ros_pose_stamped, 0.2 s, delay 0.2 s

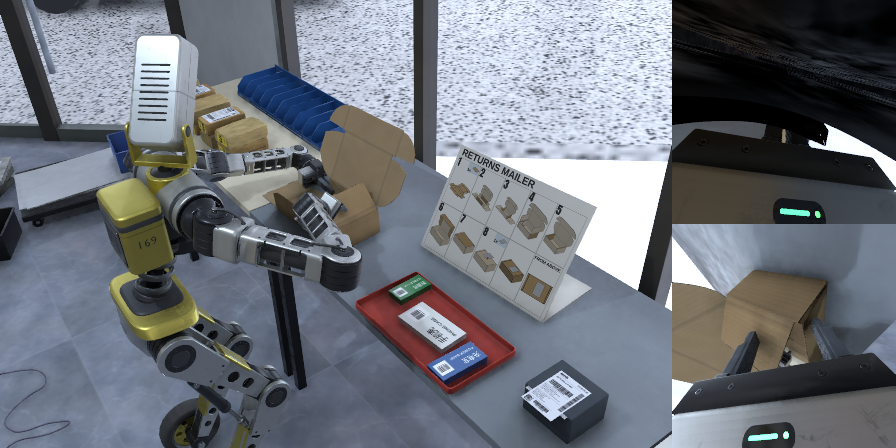R 431 -97 896, 59 43 -68, -74 -3 -67, 74. L 559 111 845, 1 -99 -15, 100 2 -3, 6. Base. Camera -350 -1436 1948, 42 71 -57, 83 -55 -7
right_pose: {position: {x: 0.4305, y: -0.0975, z: 0.8963}, orientation: {x: -0.709, y: 0.580, z: -0.101, w: 0.388}}
right_gripper: {position: 0.0738}
left_pose: {position: {x: 0.5590, y: 0.1112, z: 0.8455}, orientation: {x: 0.526, y: 0.548, z: -0.464, w: 0.456}}
left_gripper: {position: 0.0065}
base: {forward: 0.0000, left: 0.0000, turn_left: 0.000}

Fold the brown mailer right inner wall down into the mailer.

right_pose: {position: {x: 0.4317, y: -0.0754, z: 0.8850}, orientation: {x: -0.762, y: 0.578, z: -0.097, w: 0.277}}
right_gripper: {position: 0.0658}
left_pose: {position: {x: 0.5585, y: 0.1103, z: 0.8446}, orientation: {x: 0.528, y: 0.548, z: -0.465, w: 0.454}}
